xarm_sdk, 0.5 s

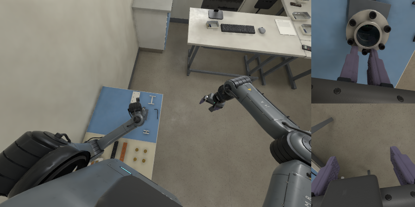R 587 -195 232, 0 0 -100, 0 -100 0, 94. L 310 221 110, 0 0 -100, 33 -94 0, 20. Base. Camera 207 25 933, 29 16 -94, 47 -88 0
right.set_servo_cartesian([586.6, -194.8, 232.4, -180.0, 0.1, 0.0])
right.set_gripper_position(850)
left.set_servo_cartesian([310.2, 221.3, 110.3, 180.0, 0.2, 19.3])
left.set_gripper_position(181)
base.move(0.0, 0.0, 0.0)

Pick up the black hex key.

right.set_servo_cartesian([586.7, -194.8, 232.5, -180.0, 0.1, 0.0])
left.set_servo_cartesian([315.2, 231.4, 135.2, 180.1, 0.1, 10.2])
base.move(-0.2, 0.0, 0.0)
